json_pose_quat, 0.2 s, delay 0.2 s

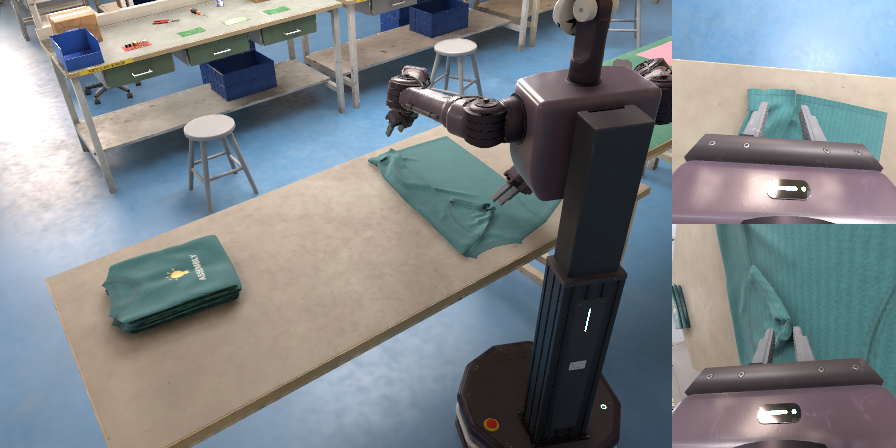R 326 69 50, 14 66 -74, 21 -75 -63, 26. L 729 320 129, 48 22 -85, 42 -91 0, 44. Base. Camera -1220 708 1147, 81 -6 -58, -13 -99 -8
{"right": {"position": [0.326, 0.069, 0.050], "rotation": [0.347, -0.929, -0.076, -0.104], "gripper": 0.026}, "left": {"position": [0.729, 0.320, 0.129], "rotation": [0.061, -0.939, -0.206, -0.267], "gripper": 0.044}, "base": [0.000, 0.000, 0.000]}

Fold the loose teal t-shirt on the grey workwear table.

{"right": {"position": [0.329, 0.068, 0.086], "rotation": [0.244, -0.954, -0.089, -0.150]}}
